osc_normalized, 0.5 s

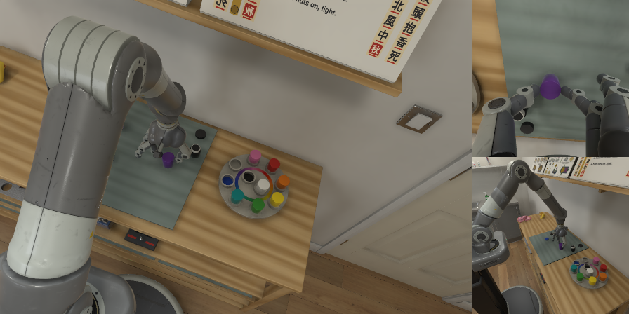R 586 30 63, 0 -1 -100, -5 100 -1, 39, tips 0 -32 175, 30 95 176, 0 30 178, -30 94 176. Base. Camera 85 -201 926, 57 1 -82, 29 -94 19

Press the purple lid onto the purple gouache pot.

[0.000, 0.000, 0.000, 0.000, 0.000, 0.000, 0.41, 0.000, -0.019, 0.001, 0.000, 0.074, -0.038, 0.000, 0.018, 0.001, 0.000, 0.079, -0.039, 0.000, 0.000, 0.000]
